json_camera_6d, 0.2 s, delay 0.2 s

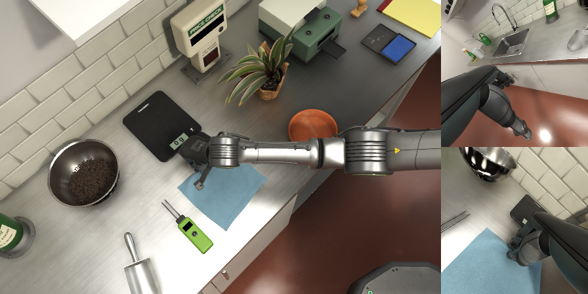R -65 62 1173, 11 44 89, -78 -52 35, 2, tips 18 40 149, 25 59 149, 5 59 150, -15 58 145, -33 59 130. L -9 625 687, 8 42 90, 100 -2 -8, 114, tips 18 13 147, 25 -124 148, 5 -124 149, -15 -125 145, -33 -123 122. Camera 2009, -8 -42 -90
{"right": {"position": [-0.065, 0.062, 1.173], "rotation": [-0.622, 0.729, -0.286, -0.776, -0.524, 0.352], "gripper": 0.002, "thumb": [0.018, 0.040, 0.149], "index": [0.025, 0.059, 0.149], "middle": [0.005, 0.059, 0.150], "ring": [-0.015, 0.058, 0.145], "little": [-0.033, 0.059, 0.130]}, "left": {"position": [-0.009, 0.625, 0.687], "rotation": [0.018, -0.905, 0.425, 0.997, -0.018, -0.080], "gripper": 0.114, "thumb": [0.018, 0.013, 0.147], "index": [0.025, -0.124, 0.148], "middle": [0.005, -0.124, 0.149], "ring": [-0.015, -0.125, 0.145], "little": [-0.033, -0.123, 0.122]}}

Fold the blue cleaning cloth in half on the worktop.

{"right": {"position": [-0.066, 0.060, 1.173], "rotation": [-0.622, 0.729, -0.285, -0.782, -0.588, 0.206], "gripper": 0.000, "thumb": [0.023, 0.083, 0.130], "index": [0.023, 0.039, 0.140], "middle": [0.006, 0.047, 0.143], "ring": [-0.015, 0.058, 0.145], "little": [-0.033, 0.059, 0.130]}, "left": {"position": [-0.009, 0.625, 0.687], "rotation": [0.018, -0.905, 0.424, 0.997, -0.018, -0.080], "gripper": 0.114, "thumb": [0.018, 0.013, 0.147], "index": [0.025, -0.124, 0.148], "middle": [0.005, -0.124, 0.149], "ring": [-0.015, -0.125, 0.145], "little": [-0.033, -0.123, 0.122]}}
